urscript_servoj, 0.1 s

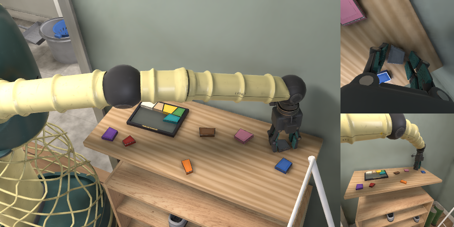R joints 102 5 34 36 -36 -72 -86, 1040 -138 23, 0 0 -100, 98 20 0, 55. Torso joints 629. Base. Camera 840 -1040 1076, -12 70 -71, 99 8 -10
servoj([1.7810, 0.0848, 0.5898, 0.6362, -0.6269, -1.2517, -1.4954])
rq_move(130)
set_torso([0.629])
set_base([0.000, 0.000, 0.0000])

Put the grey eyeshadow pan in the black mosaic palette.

servoj([1.7803, 0.0858, 0.5897, 0.6351, -0.6266, -1.2524, -1.4969])
rq_move(152)
